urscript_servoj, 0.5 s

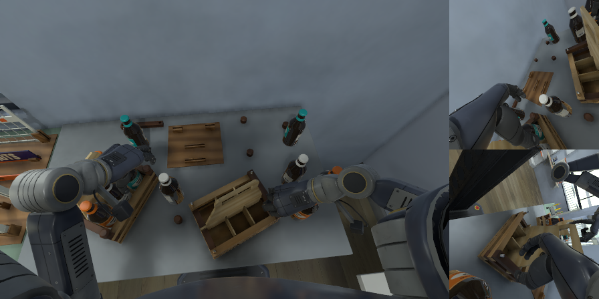R joints 96 70 -135 119 88 -40 -106, 268 -179 147, 40 11 -91, -36 93 -5, 30, tips 15 24 125, 24 69 125, 6 69 125, -10 40 66, -22 39 60. L joints -31 -12 41 136 27 -90 -35, 345 192 250, 11 10 -99, -82 57 -3, 80, tips 15 1 124, 24 -94 125, 6 -94 125, -10 -40 66, -21 -39 59. Torso joints 749. Base. Head -6 60. Camera 98 -8 773, 49 -5 -87, -10 -99 0
servoj([1.6777, 1.2169, -2.3493, 2.0709, 1.5388, -0.6990, -1.8441]) # right
rq_move(176) # right
set_thumb([0.015, 0.024, 0.125]) # right
set_index([0.024, 0.069, 0.125]) # right
set_middle([0.006, 0.069, 0.125]) # right
set_ring([-0.010, 0.040, 0.066]) # right
set_little([-0.022, 0.039, 0.060]) # right
servoj([-0.5418, -0.2132, 0.7081, 2.3773, 0.4642, -1.5685, -0.6053]) # left
rq_move(42) # left
set_thumb([0.015, 0.001, 0.124]) # left
set_index([0.024, -0.094, 0.125]) # left
set_middle([0.006, -0.094, 0.125]) # left
set_ring([-0.010, -0.040, 0.066]) # left
set_little([-0.021, -0.039, 0.059]) # left
set_torso([0.749])
set_base([0.000, 0.000, 0.0000])
set_head([-0.1003, 1.0496])

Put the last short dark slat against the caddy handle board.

servoj([1.6776, 1.2165, -2.3492, 2.0702, 1.5397, -0.6991, -1.8453]) # right
rq_move(175) # right
set_little([-0.021, 0.039, 0.059]) # right
servoj([-0.6154, 0.0609, 0.6316, 2.1930, 0.0951, -1.5390, -0.4901]) # left
set_base([0.000, 0.000, -0.0001])
set_head([-0.1016, 1.0489])
